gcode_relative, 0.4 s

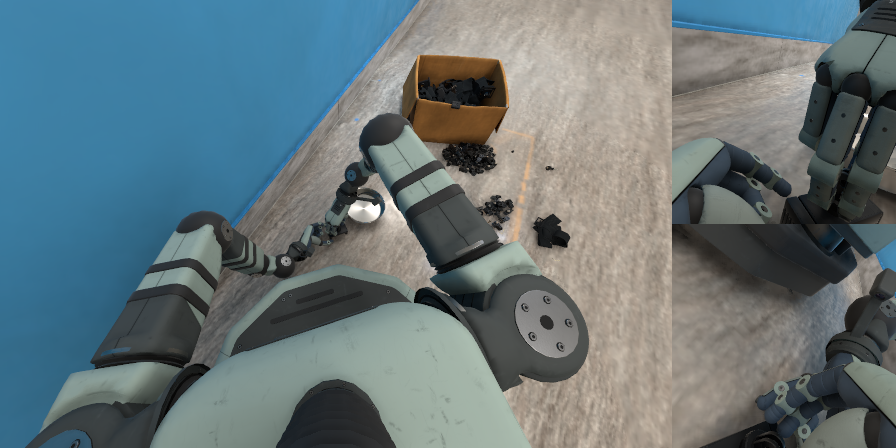R 428 -123 51, 0 0 -100, -53 85 0, 28, tips 13 19 105, 20 59 106, 5 60 105, -8 34 55. L 428 -89 24, -2 -87 -49, -100 2 0, 31, tips 12 -10 104, 13 -69 105, 5 -37 62, -9 -34 55. Head -17 63. Camera 113 -19 734, 43 -13 -89, -30 -96 0

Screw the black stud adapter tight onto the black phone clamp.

T1 G91 G1 X0.3 Y0.6 Z0.0 A0.0 B0.2 C-2.9 S28.5
T2 G91 G1 X-0.2 Y0.0 Z-0.5 A0.0 B-0.1 C0.2 S30.7
